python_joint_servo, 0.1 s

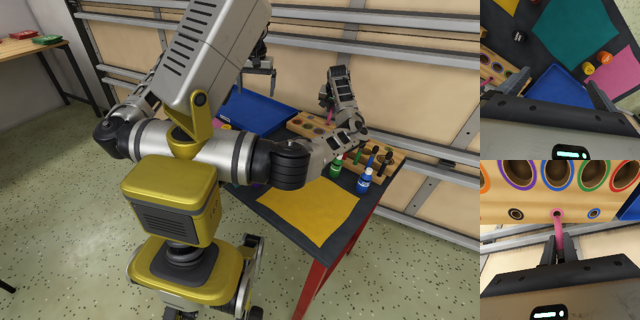R joints 73 35 -50 58 50 -85 26, 654 -356 111, 41 -10 -91, 24 97 0, 14. L joints 107 -3 -79 60 -80 107 -114, 462 -56 255, 0 0 -100, 0 100 0, 110. Torso joints 253. Base. Camera -349 -238 648, 72 22 -66, 27 -96 -3
right.servo_j([1.274, 0.617, -0.865, 1.012, 0.873, -1.475, 0.454])
right.gripper.move(0.014)
left.servo_j([1.864, -0.053, -1.374, 1.044, -1.400, 1.869, -1.989])
left.gripper.move(0.110)
torso.move(0.253)
base.move(0.000, 0.000, 0.000)

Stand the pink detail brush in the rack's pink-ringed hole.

right.servo_j([1.251, 0.620, -0.865, 1.021, 0.868, -1.459, 0.462])
right.gripper.move(0.010)
